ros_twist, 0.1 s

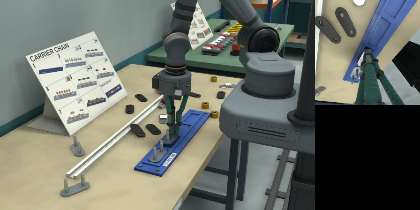R 342 21 892, 1 0 -100, -34 -94 -1, 9. Base. Camera -92 1107 1471, 38 -84 -39, -91 -41 0

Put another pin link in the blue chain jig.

twist: {linear: {x: -0.004, y: 0.009, z: -0.020}, angular: {x: 0.00, y: 0.00, z: 0.00}}
gripper: {position: 0.000}
cmd_vel: {linear: {x: 0.000, y: 0.000}, angular: {z: 0.00}}
